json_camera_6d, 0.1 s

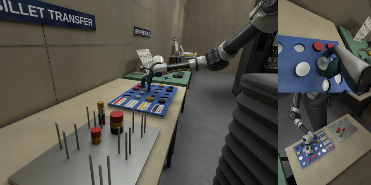R 49 -27 996, -2 94 34, -45 -32 83, 48, tips 15 14 125, 24 78 126, 5 76 126, -10 43 56, -22 42 51. Base. Camera 339, 3 -94 -34
{"arm": {"position": [0.049, -0.027, 0.996], "rotation": [-0.890, 0.137, -0.435, -0.455, -0.315, 0.833], "gripper": 0.048, "thumb": [0.015, 0.014, 0.125], "index": [0.024, 0.078, 0.126], "middle": [0.005, 0.076, 0.126], "ring": [-0.010, 0.043, 0.056], "little": [-0.022, 0.042, 0.051]}, "base": [0.000, 0.000, 0.000]}

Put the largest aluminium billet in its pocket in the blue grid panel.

{"arm": {"position": [0.049, -0.029, 0.995], "rotation": [-0.890, 0.136, -0.435, -0.455, -0.316, 0.833], "gripper": 0.063, "thumb": [0.015, 0.006, 0.125], "index": [0.024, 0.086, 0.126], "middle": [0.005, 0.086, 0.126], "ring": [-0.010, 0.042, 0.059], "little": [-0.022, 0.041, 0.053]}, "base": [0.000, 0.000, 0.000]}
